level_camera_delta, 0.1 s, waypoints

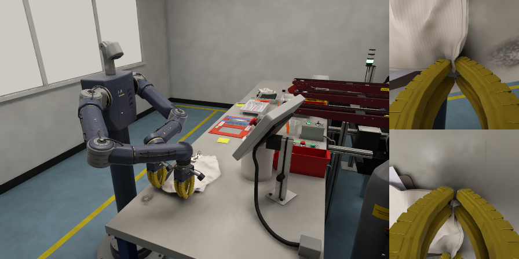R -64 778 1059, 0 100 0, -62 0 -78, 2. L -207 782 1156, 0 100 0, -55 0 -84, 1. Camera 1661, -1 38 92, 100 3 0

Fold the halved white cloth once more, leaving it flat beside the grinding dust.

R500478502500497500498 L502474500500500500499
